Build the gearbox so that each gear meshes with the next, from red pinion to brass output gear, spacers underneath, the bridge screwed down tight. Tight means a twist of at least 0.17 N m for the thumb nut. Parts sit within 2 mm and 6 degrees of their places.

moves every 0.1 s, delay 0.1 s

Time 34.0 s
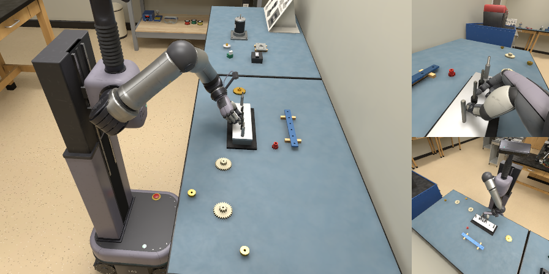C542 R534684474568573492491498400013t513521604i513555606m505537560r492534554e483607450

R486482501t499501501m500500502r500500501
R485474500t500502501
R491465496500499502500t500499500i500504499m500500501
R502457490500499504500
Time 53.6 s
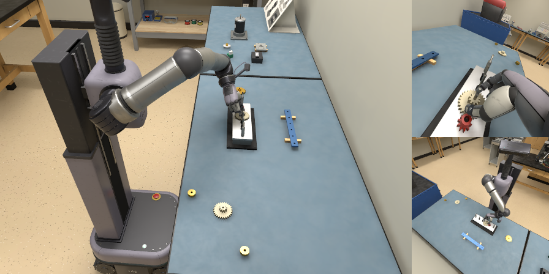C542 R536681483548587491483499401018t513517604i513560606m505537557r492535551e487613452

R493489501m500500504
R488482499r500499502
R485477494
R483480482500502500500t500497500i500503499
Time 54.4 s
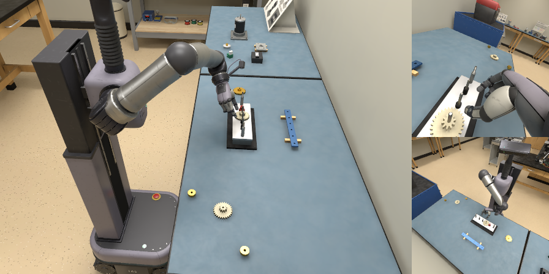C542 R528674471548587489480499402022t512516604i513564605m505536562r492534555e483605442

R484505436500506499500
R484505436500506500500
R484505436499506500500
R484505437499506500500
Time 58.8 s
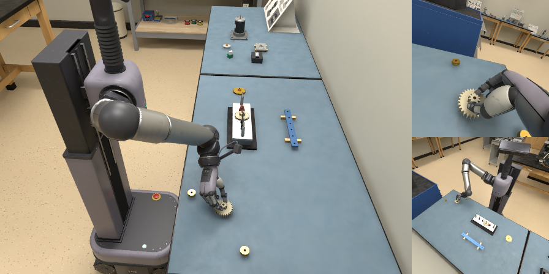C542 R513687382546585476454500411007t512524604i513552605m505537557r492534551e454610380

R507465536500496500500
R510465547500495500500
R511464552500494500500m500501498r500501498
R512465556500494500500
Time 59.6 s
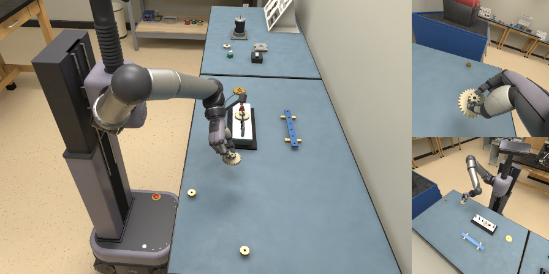C542 R521665413548586481464500407008t512524605i513552605m506538553r492535547e459597396

R514484564501493500500
R514489565500492500500
R514493566500492500500
R514496566500492500500
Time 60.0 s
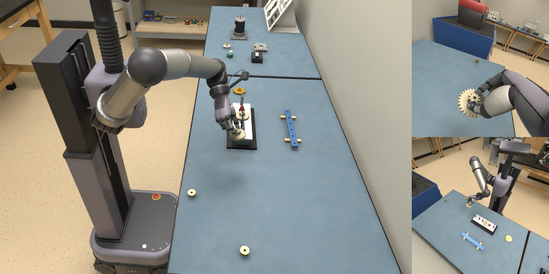C542 R526660434549586486472500404008t513524604i513552606m506538553r491536547e466593410

R515498566501492500500
R514500566501492500500
R514502565501492500500
R513506559501493499500
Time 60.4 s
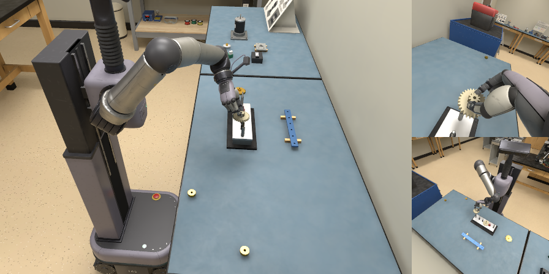C542 R530660454550586490480500402008t513524604i513552606m506538553r491536547e474594426

R511512549500494499500
R507516535
R504518521
R501514510501499500500
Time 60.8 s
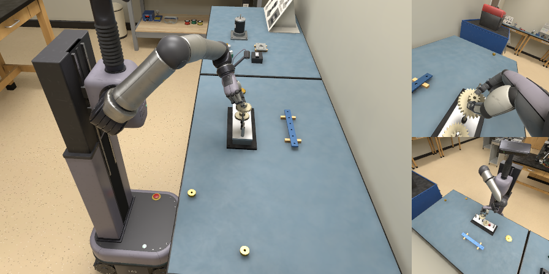C542 R535664472551586493487500401008t513524604i513552606m506538553r491536547e479599440

R500509503
hold
hold
hold
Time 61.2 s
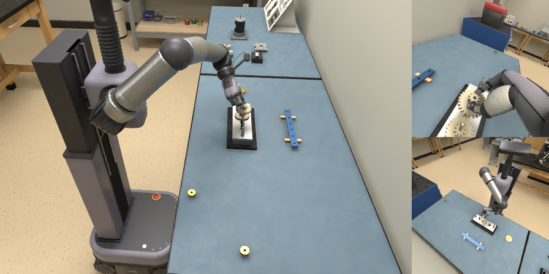C542 R535667474551586494487501401008t513524604i513552606m506538553r491536547e480601442

R499502500499500500500
R499504501
R499506501
R500507501
R500507500
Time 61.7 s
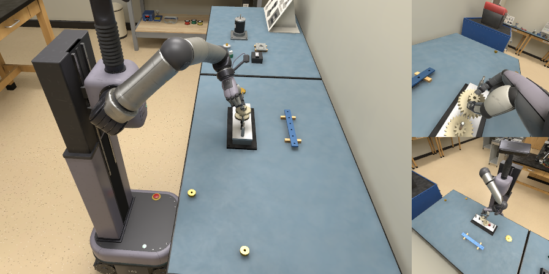C542 R535668474551586494487500401008t513524604i513552606m506538553r491536547e481601442

R500506500
hold
R499501500
R499500500
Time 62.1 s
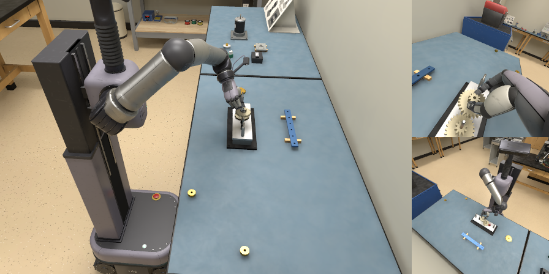C542 R535670474551586494487500401008t513524604i513552606m506538553r491536547e481602443

hold
hold
R500505500
R500511500
R500516500
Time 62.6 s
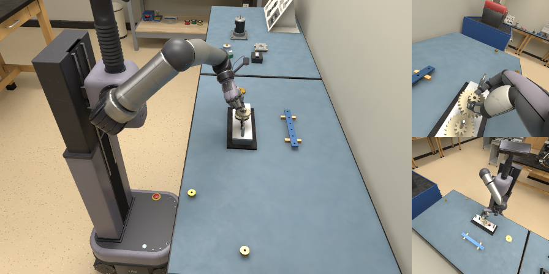C542 R535671474551586494487500401008t513524604i513552605m506538553r491536547e481602443

R500517500
R500514500
R500511500
R500509500
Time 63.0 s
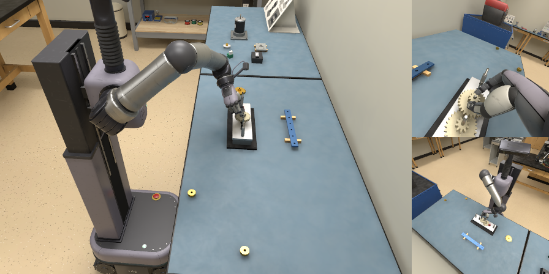C542 R535676474551586494487500401008t513524604i513552605m506538553r491536547e483605444

R500508500
hold
Rt501510497i501491497
Rt500503499i500497499
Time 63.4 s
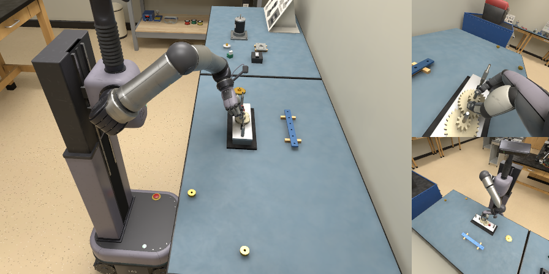C542 R535679474551586494487500401008t513524604i513552605m506538553r491536547e484606444

Rt500499500i500501500
Rt500498500i500502500
Rt500497500i500503500
Rt500496500i500504500
Rt500495500i500506500m500498503r500499504
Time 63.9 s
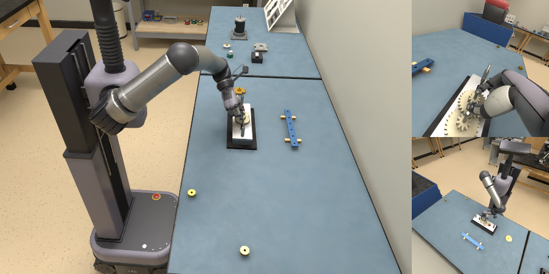C542 R535679474551586494487500401012t512522604i513555606m506538553r491536547e484606444

Rt500498500i500504500m500500505
R499499501m500501506r501499505
R497495501m500500505r501499505
R493488501m500499504
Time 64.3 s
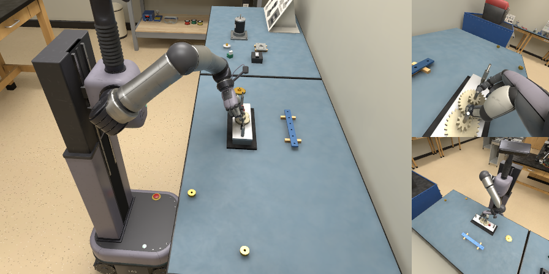C542 R535679474551586494487500401018t512518604i513560606m506537558r491534551e484606444

R488482504500499500500m500499503r500500503
R483479508500496500500
R481483516499492499500
R481490524499487498500
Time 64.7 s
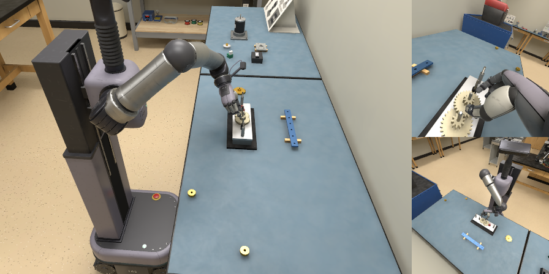C542 R532674475551586495489500401017t512518604i513560606m506536562r492534555e482603444

R482498531500482497500
R483504536500479497500
R484507537500478497500
R485508538501478496500
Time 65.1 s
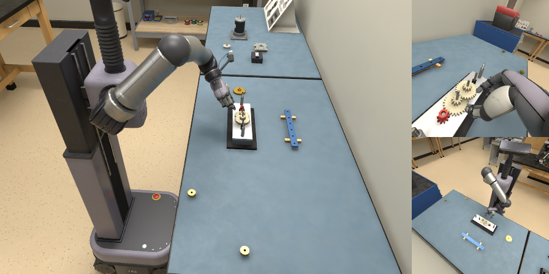C542 R526672485554584504507500400017t512518604i513560606m506536562r492534555e479600446

R488508537501477496500
R491508537501477496500
R495507537501477497500
R499508537502477497500
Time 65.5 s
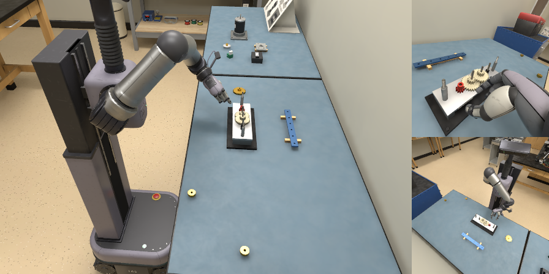C542 R522675498554582518533499406017t512518604i513560606m506536562r492534555e477600451

R504508536502477497500e506510505
R508508536502477497500e513516501
R512508535503478497500e514517500
R516508535503478497500
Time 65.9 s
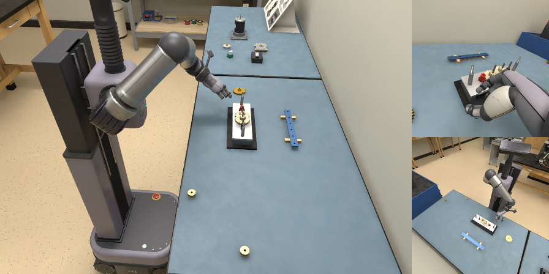C542 R522678511550580534557499418017t512518604i513560606m506536562r492534555e479603454

R520508535503477497500
R522507535503477497500
R522507533503478497500e516521497
R520506530503480498500e517523495
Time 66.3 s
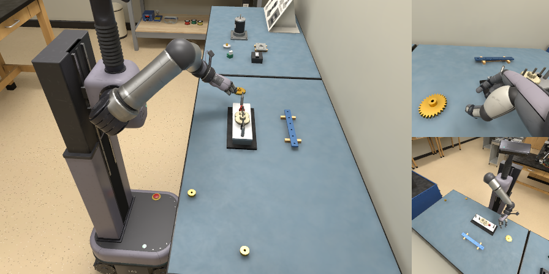C542 R528681523542577549576500435017t512518604i513560606m506536562r492534555e483609455

R517505524503484498500e514520495
R513504517502488499500
R508502511501493499500
hold
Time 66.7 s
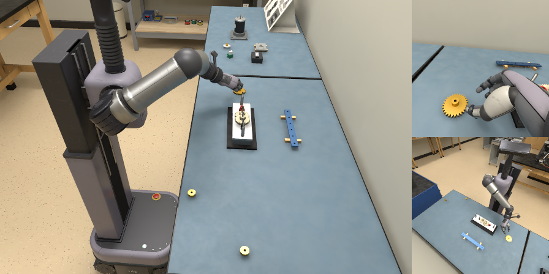C542 R534683532532575558588500452017t512518604i513560606m506536562r492534555e487615454

hold
hold
hold
R502505505e505510501
R504511510e509521503
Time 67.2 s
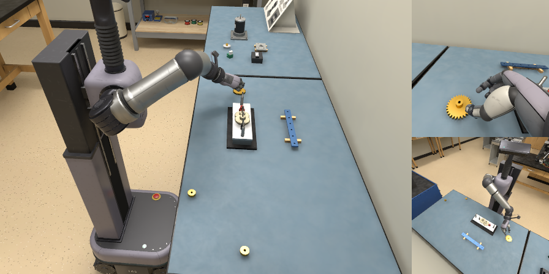C542 R535683534531574559589499454017t512518604i513560606m506536562r492534555e488616454

R505515513e511528504
R506515513501499500500e510528504
R505514512e508526504
R505512511e506523505
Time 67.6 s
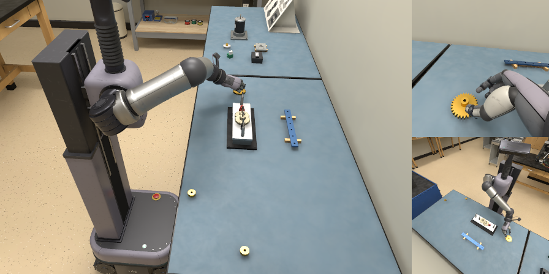C542 R537687537531574560589500455017t512518604i513560606m506536562r492534555e491624455

R504511509500500500500e505522505
R503510508e503518506
Re502512504
R501503503
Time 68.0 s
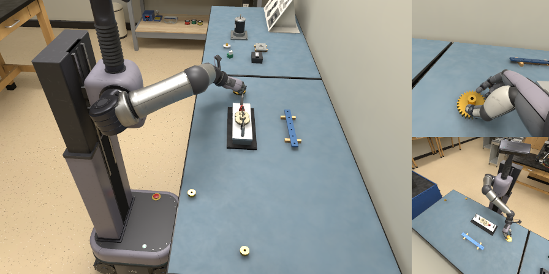C542 R538691541530574560589500455017t512518604i513560606m506536562r492534555e492631457

R500500501
Rt501504500i500495500
Rt501505500i500494500
Rt500505500i500494500
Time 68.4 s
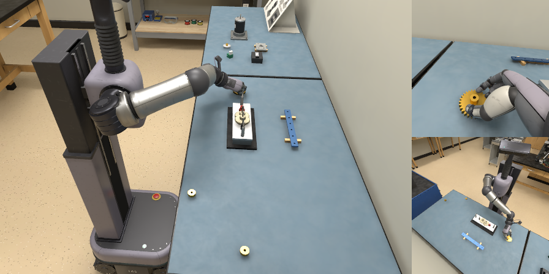C542 R539692542530574560589500455016t512519604i513559606m506536562r492534555e493633457

Rt500504500i500494500
Rt500504500i501494500
Rt500504500i501493500
Rt500504500i500498500
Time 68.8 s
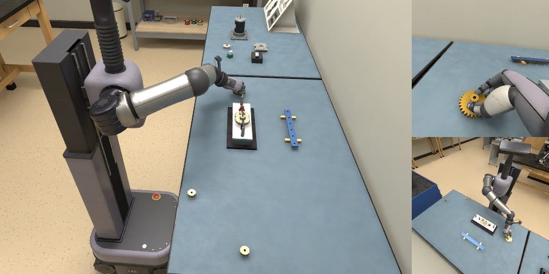C542 R539692542530574560589500455006t513525604i513552606m506536562r492534555e493633457

Rt500503499i500495498
Rt501507497i502490496m500500499r500500498
Rt501512496i502486495m500500497
Rt501513496i502487495r500500497
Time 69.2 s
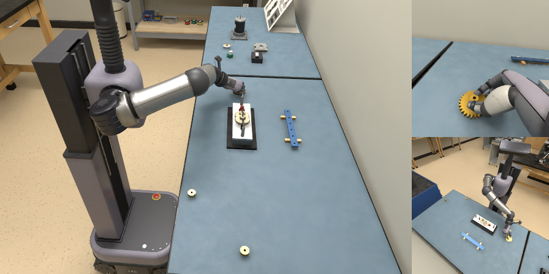C542 R539692541530574560589500455005t513526604i513549606m506536562r492534555e493633457

Rm500500497
Rm500500497r500500498
Rr500500498
Rt502513496m500500497r500500498
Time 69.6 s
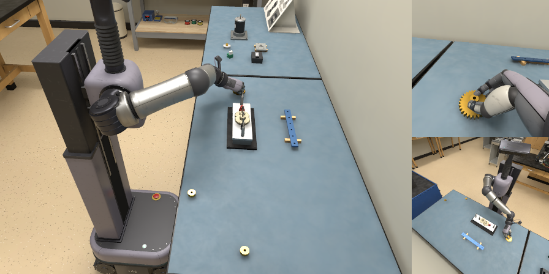C542 R539692542530574560589500455004t512526604i513548605m506536557r492534551e493633457

hold
Rm500500497r500500498
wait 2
R499490500m500501499r500501498
R499481498500501500500
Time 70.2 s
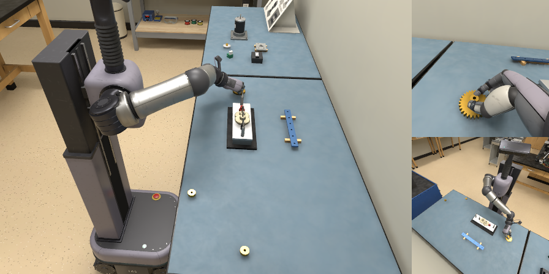C542 R539692542530574560589500455004t513526604i513548605m506537554r492534549e493633457

R495472491500504500500
R490468482500508500500
R484465469500514500500i502488496r500501500
R479464458500519500500
